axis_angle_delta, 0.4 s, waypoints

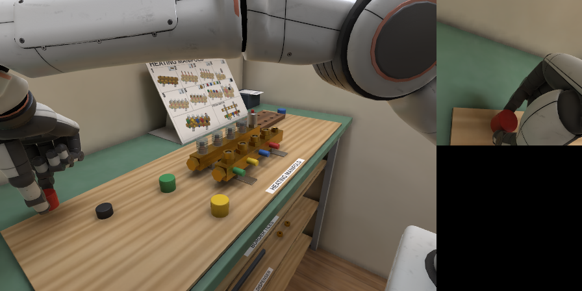R 700 453 61, 0 0 -100, 91 -41 0, 14, tips 22 41 176, 21 91 178, 9 61 97, -14 57 86, -30 57 78. Base. Camera 209 499 321, 63 -66 -41, -73 -68 -2

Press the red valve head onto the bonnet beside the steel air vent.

position: -1.9 -5.4 7.6; rotation: -0.32 0.94 0.14 0.1; gripper: 0.0; thumb: 0.2 2.2 -0.7; index: 0.3 -2.1 -0.7; middle: 0.0 0.0 -0.6; ring: 0.0 0.2 -0.6; little: -0.1 0.2 -0.5
base: 0.0 0.0 0.0
